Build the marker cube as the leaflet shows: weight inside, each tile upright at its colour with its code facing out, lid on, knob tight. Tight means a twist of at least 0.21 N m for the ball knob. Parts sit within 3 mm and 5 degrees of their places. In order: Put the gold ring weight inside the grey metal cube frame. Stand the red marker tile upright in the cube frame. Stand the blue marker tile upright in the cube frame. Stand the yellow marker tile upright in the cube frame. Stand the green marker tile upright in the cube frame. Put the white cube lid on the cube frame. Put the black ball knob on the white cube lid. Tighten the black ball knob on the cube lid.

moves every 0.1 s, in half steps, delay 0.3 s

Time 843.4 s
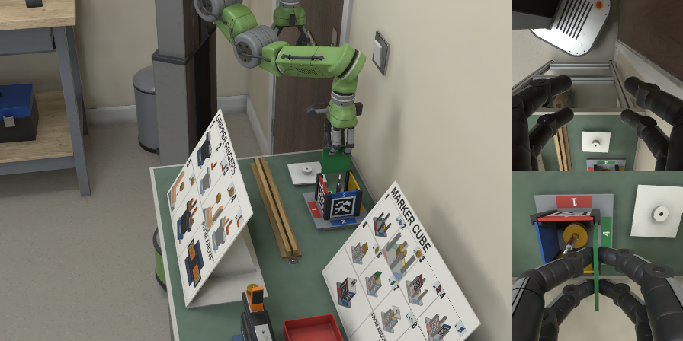C537 R560762625500600500478500598000t519492646i518506646m482505646r482492646e506716677 L530745727499600499598501518049t518533646i518467646m482467646r482533646e511706798

R497506503
R497508503
R499508503
R499508503
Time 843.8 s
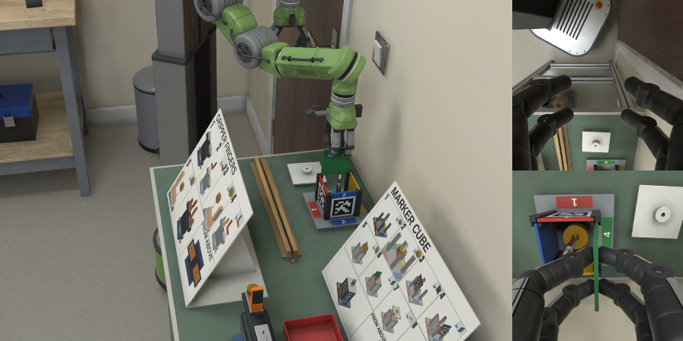C537 R560763624500600500478500598000t519492646i518506646m482505646r482492646e506717677 L530745727499600499598501518049t518533646i518467646m482467646r482533646e511706798

R499510503
R499510503
R498508501
R498504501
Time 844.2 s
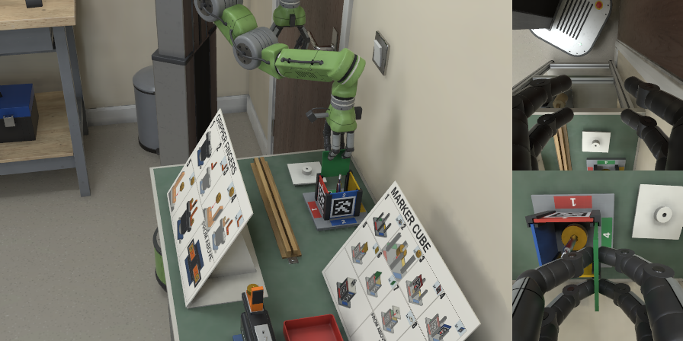C537 R560766625500600500478500598000t519492646i518506646m482505646r482492646e505718677 L530745727499600499598501518049t518533646i518467646m482467646r482533646e511706798

hold
R499498503
hold
hold
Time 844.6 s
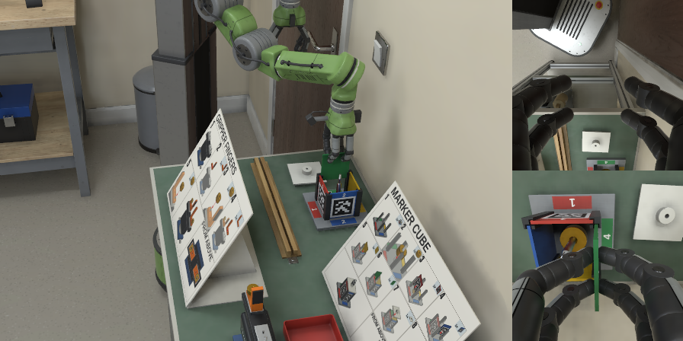C537 R560768625500600500478500598000t519492646i518506646m482505646r482492646e505718677 L530745727499600499598501518049t518533646i518467646m482467646r482533646e511706798

R499500503
R498504501
R498506501
R498508501
R499512503
R499518503
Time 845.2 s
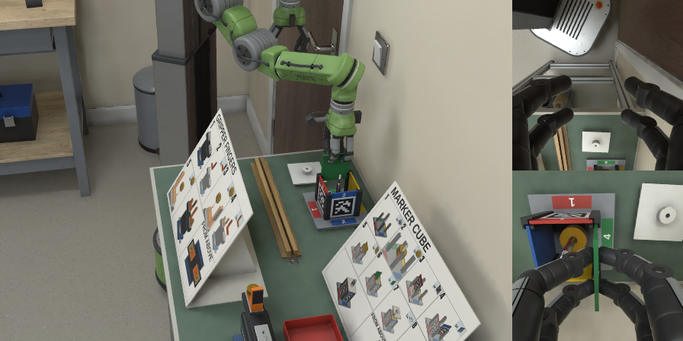C537 R560769625500600500478500598000t519492646i518506646m482505646r482492646e505719677 L530745727499600499598501518049t518533646i518467646m482467646r482533646e511706798

R499520503
R499522503
R499522503
R499522503
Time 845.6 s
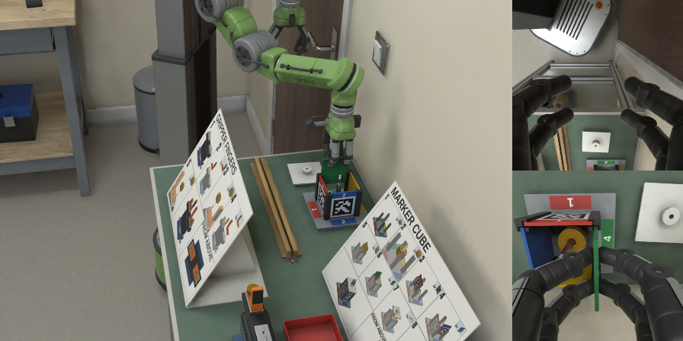C537 R560773625500600500478500598000t519492646i518506646m482505646r482492646e505720677 L530745727499600499598501518049t518533646i518467646m482467646r482533646e511706798

R498522501
R498522501
R498520501
R499520503
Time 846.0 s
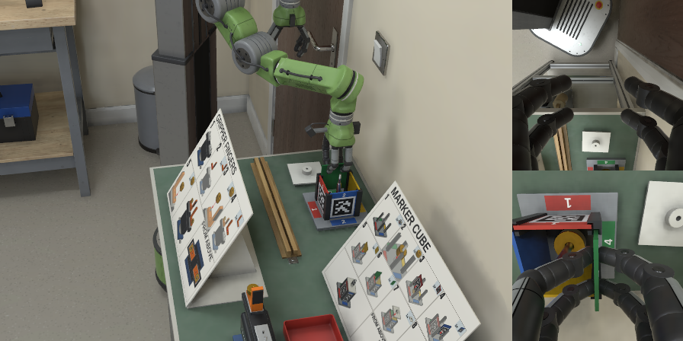C537 R560778625500600500478500598000t519492646i518506646m482505646r482492646e505722678 L530745727499600499598501518049t518533646i518467646m482467646r482533646e511706798

R499516503
R496512502
R498506501
R498504501
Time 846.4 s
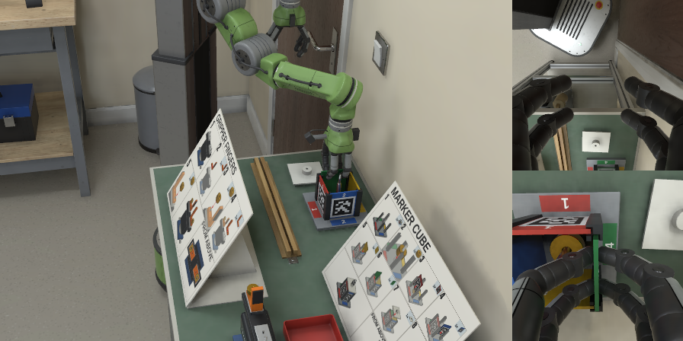C537 R560782625500600500478500598000t519492646i518506646m482505646r482492646e505723678 L530745727499600499598501518049t518533646i518467646m482467646r482533646e511706798

R499502503
hold
hold
hold
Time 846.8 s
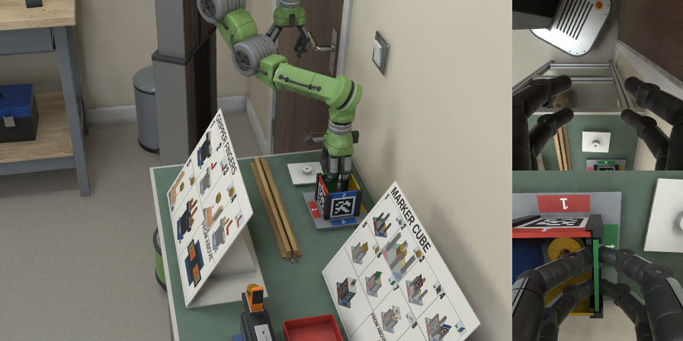C537 R560784625500600500478500598000t519492646i518506646m482505646r482492646e504723678 L530745727499600499598501518049t518533646i518467646m482467646r482533646e511706798

Rt500511495i500485493m500485492r500516492
Rt500500501i500499500m500499500r500501500
Rt500499500i500501500m500501500r500499500
Rt500499500i500501500m500501500r500499500
Rt500498499i500501499m500501499r500499499
Rt500498499i500502499m500502499r500498499
Rt500491500i500511500m500512500r500491500
Rt500490501i500512501m500513501r500489501
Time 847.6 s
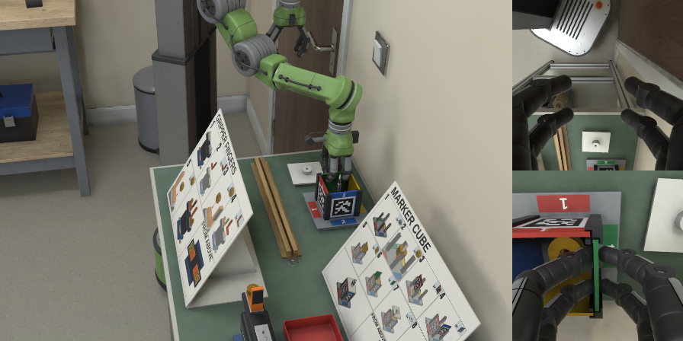C537 R560784625500600500478500598003t519490646i518508646m482508646r482489646e504723678 L530745727499600499598501518049t518533646i518467646m482467646r482533646e511706798

Rt500493501r500492501
hold
Rt500499500
hold
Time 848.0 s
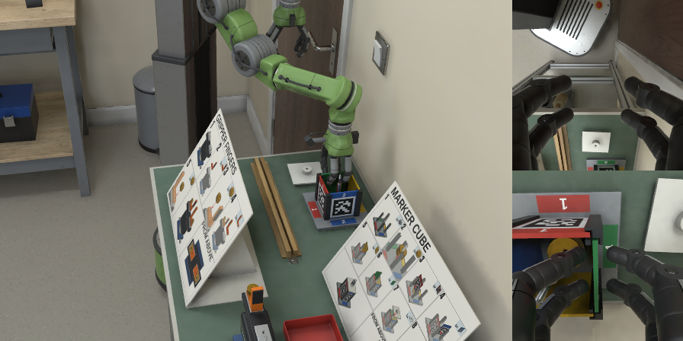C537 R560784625500600500478500598023t519480647i518519647m482519647r482480646e504723678 L530745727499600499598501518049t518533646i518467646m482467646r482533646e511706798

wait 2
R498494501
R498490501
R499486503
R499482503
R501474502500502500500
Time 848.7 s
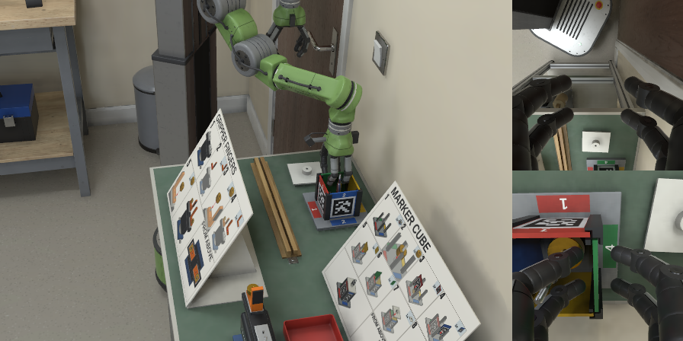C537 R560783625500600500478500598025t519479647i518521647m482521647r482479646e504723678 L530745727499600499598501518049t518533646i518467646m482467646r482533646e511706798

R498468501
R496464506
R493466514500502500500
R486474526
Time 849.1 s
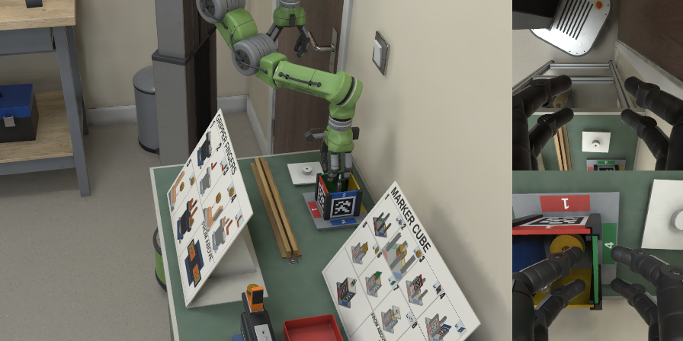C537 R560779625500600500479500598025t519479647i518521647m482521647r482479646e505722678 L530745727499600499598501518049t518533646i518467646m482467646r482533646e511706798

R481480535
R476492540500502500500
R476500540
R476508540
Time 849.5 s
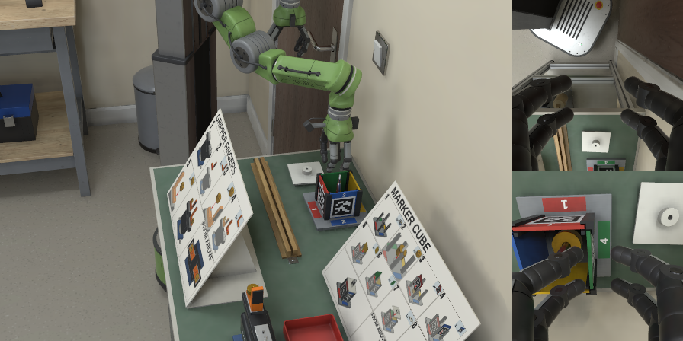C537 R558773628500600500480500598026t519479647i518521647m482521647r482479646e502722681 L530745727499600499598501518049t518533646i518467646m482467646r482533646e511706798

R476514540
R476518538501502502500
R475520536
R474522534500502500500
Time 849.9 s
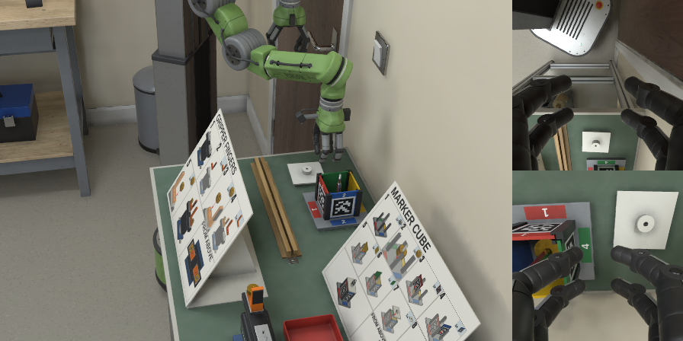C537 R553773636501600500481501598026t519479647i518521647m482521647r482479646e495724688 L530745727499600499598501518049t518533646i518467646m482467646r482533646e511706798

R476524533
R479526532
R482530528502502499500
R485532525
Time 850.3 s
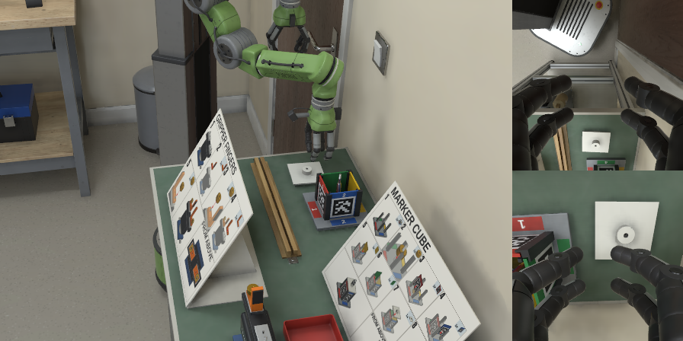C537 R548778644500600500482500598026t519479647i518521647m482521647r482479646e489726694 L530745727499600499598501518049t518533646i518467646m482467646r482533646e511706798

R489534523500502500500
R493534519
R495532513500502500500
R495524509
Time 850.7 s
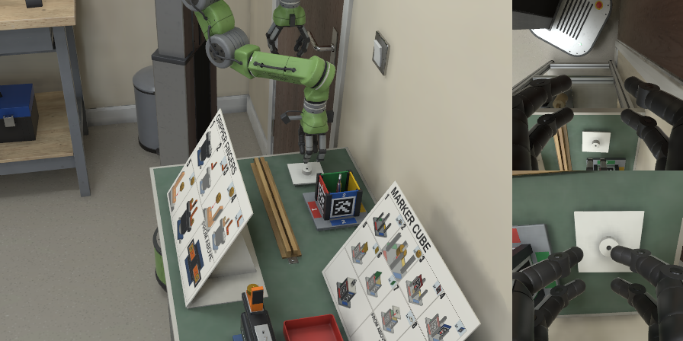C537 R545785649500600500483500599026t519479647i518521647m482521647r482479646e485728697 L530745727499600499598501518049t518533646i518467646m482467646r482533646e511706798

R496518506
R498512505
R500506504
R499502503
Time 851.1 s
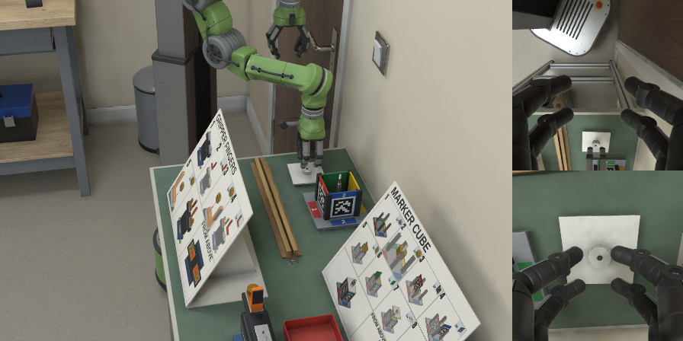C537 R544791652500600500484500599026t519479647i518521647m482521647r482479646e483729699 L530745727499600499598501518049t518533646i518467646m482467646r482533646e511706798

hold
hold
R500502500
R499506498
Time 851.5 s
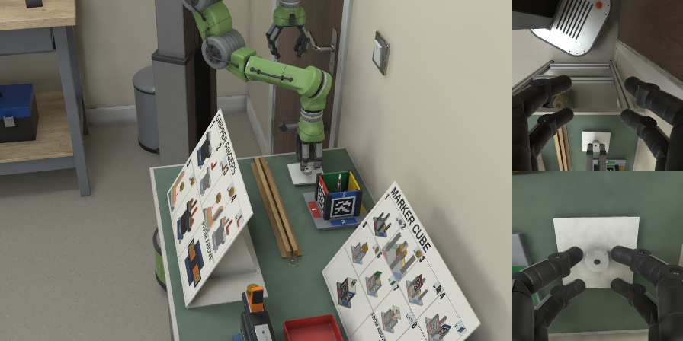C537 R544792652500600500484500599026t519479647i518521647m482521647r482479646e483730699 L530745727499600499598501518049t518533646i518467646m482467646r482533646e511706798

R502512499
R502516499
R500516500
R498516501
R498514501
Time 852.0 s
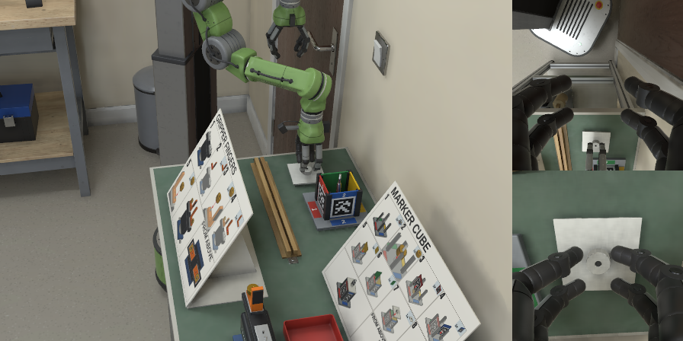C537 R544794652500600500484500599026t519479647i518521647m482521647r482479646e484730698 L530745727499600499598501518049t518533646i518467646m482467646r482533646e511706798

R498514501499502498500
R498510501
R498508501
hold
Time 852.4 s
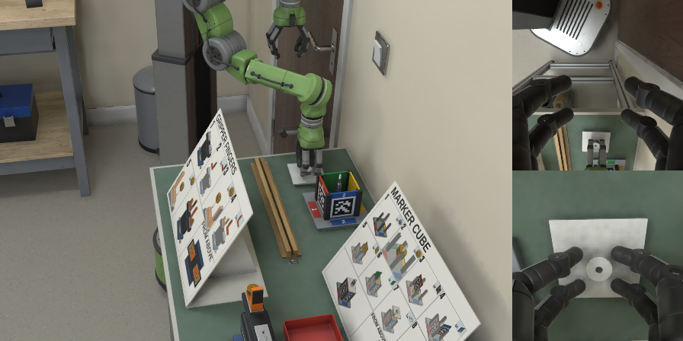C537 R544798652500600500484500599026t519479647i518521647m482521647r482479646e484731698 L530745727499600499598501518049t518533646i518467646m482467646r482533646e511706798

Ri500501500
hold
hold
R498504501
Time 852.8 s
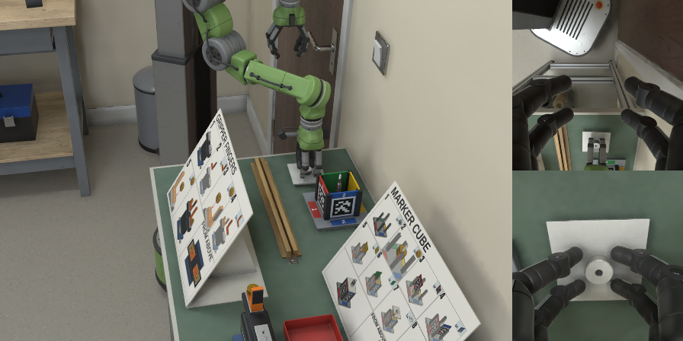C537 R544799652501600500485500599025t519479646i518521646m482521646r482479646e484731698 L530745727499600499598501518049t518533646i518467646m482467646r482533646e511706798

R498502501
Rt499500500i500501501
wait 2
Rt500504500i500496500m500495500r500504500
hold
R498502501t501505500i500495500m500495500r500504500
Rt501505500i500496500m500495500r500504500
Ri500496500m500495500r500504500
